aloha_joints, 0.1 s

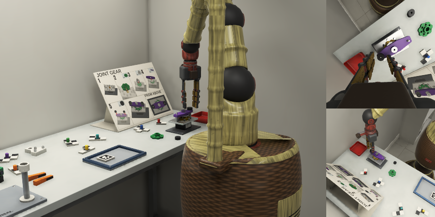R joints 38 26 21 86 0 47 168, 523 -387 115, 0 0 -100, 44 90 0, 41. Torso joints 244. Camera -708 1163 599, 65 -72 -25, -74 -67 -1
[0.668, 0.455, 0.370, 1.497, 0.007, 0.815, 2.928, 0.31, 0.244]

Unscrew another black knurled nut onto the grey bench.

[0.668, 0.461, 0.377, 1.499, 0.007, 0.799, 2.928, 0.10, 0.244]
